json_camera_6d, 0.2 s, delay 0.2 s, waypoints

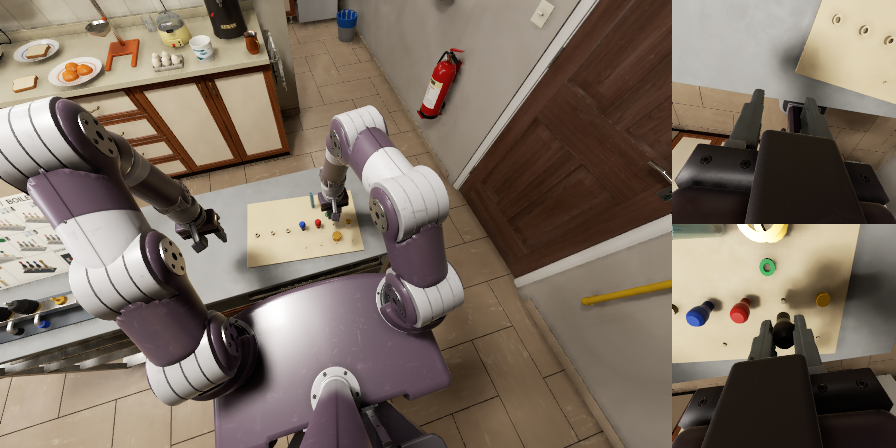R -9 -38 916, 0 46 89, 96 -24 12, 24. L -363 46 743, -1 47 88, 96 -24 13, 44. Base. Camera 1714, 0 -46 -89
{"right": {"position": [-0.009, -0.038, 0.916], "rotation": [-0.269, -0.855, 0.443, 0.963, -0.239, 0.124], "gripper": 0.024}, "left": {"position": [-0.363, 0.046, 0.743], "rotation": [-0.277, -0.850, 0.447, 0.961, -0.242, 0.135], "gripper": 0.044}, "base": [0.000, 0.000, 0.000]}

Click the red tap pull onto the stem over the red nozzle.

{"right": {"position": [0.011, -0.048, 0.876], "rotation": [-0.279, -0.852, 0.444, 0.960, -0.247, 0.129], "gripper": 0.018}, "left": {"position": [-0.303, 0.028, 0.775], "rotation": [-0.271, -0.855, 0.442, 0.962, -0.240, 0.127], "gripper": 0.044}, "base": [0.000, 0.000, 0.000]}
